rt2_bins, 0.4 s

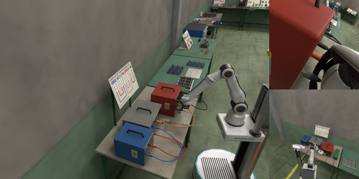R 526 -187 60, 17 -7 -98, -28 -96 2, 4, tips 24 48 154, 26 83 156, 9 64 89, -14 61 79, -31 59 72. Base. Camera 798 1454 1318, 10 -85 -52, -99 -10 -3

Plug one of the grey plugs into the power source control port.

0 125 129 128 128 128 128 255 129 133 125 129 123 126 128 128 128 128 128 128 128 128 128 128 128 128
